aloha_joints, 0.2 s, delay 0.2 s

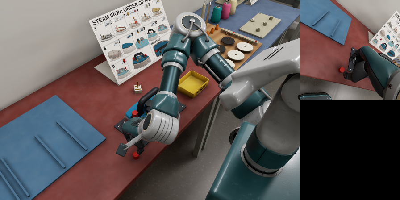R joints 111 22 -100 136 -106 99 -50, 378 6 73, 0 1 -100, 95 -31 0, 26, tips 15 18 124, 16 75 126, 7 43 74, -10 41 66, -21 39 59. Torso joints 554. Base. Camera 113 308 707, 38 -57 -72, -83 -56 0
[1.936, 0.379, -1.739, 2.372, -1.849, 1.730, -0.865, 0.27, 0.015, 0.018, 0.124, 0.016, 0.075, 0.126, 0.007, 0.043, 0.074, -0.010, 0.041, 0.066, -0.021, 0.039, 0.059, 0.554, 0.000, 0.000, 0.000]

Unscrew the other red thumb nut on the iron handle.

[2.091, 0.285, -1.808, 2.243, -1.611, 1.728, -0.651, 0.27, 0.014, 0.018, 0.124, 0.016, 0.075, 0.126, 0.007, 0.043, 0.074, -0.010, 0.041, 0.066, -0.021, 0.039, 0.059, 0.555, 0.000, 0.000, 0.000]
